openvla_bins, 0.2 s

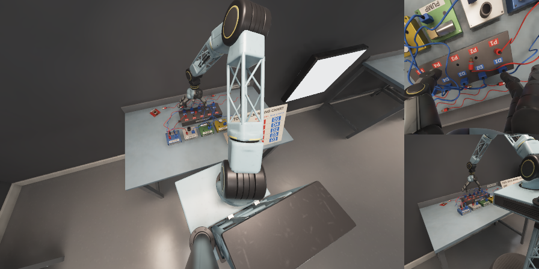R -55 -224 1073, -2 57 82, -99 -11 6, 135, tips 0 -80 176, 30 125 157, 0 78 178, -30 125 157. Camera 1790, 0 -53 -85

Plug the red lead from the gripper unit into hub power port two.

128 130 131 128 128 128 199 128 130 128 128 128 128 128 122 128 128 128 128
